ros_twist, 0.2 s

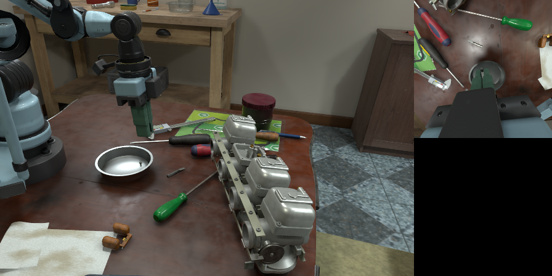R 232 -159 114, 7 -5 -100, -71 -71 -1, 6. Camera 26 -741 424, 47 74 -48, 85 -52 3

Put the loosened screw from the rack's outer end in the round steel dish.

twist: {linear: {x: -0.085, y: 0.046, z: -0.125}, angular: {x: -0.08, y: -0.08, z: 0.69}}
gripper: {position: 0.004}
